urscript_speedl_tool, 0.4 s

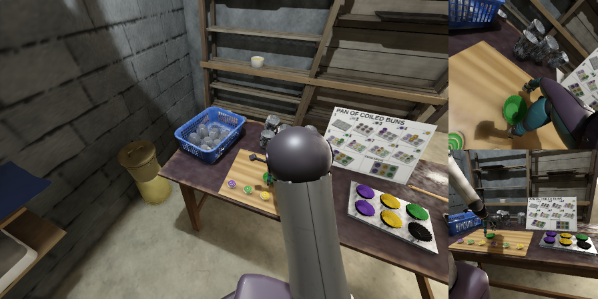R 228 685 518, 0 100 0, 40 0 91, 91, tips 15 -6 125, 24 100 125, 6 100 125, -10 40 66, -21 39 59. Camera 744, 0 70 71, 100 0 0

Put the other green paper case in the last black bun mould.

speedl(in_tool([-0.001, -0.001, 0.048, 0.00, 0.00, 0.00]), a=5)
rq_move(12)
set_thumb([0.000, 0.000, 0.000])
set_index([0.000, 0.000, 0.000])
set_middle([0.000, 0.000, 0.000])
set_ring([0.000, 0.000, 0.000])
set_little([0.000, 0.000, 0.000])
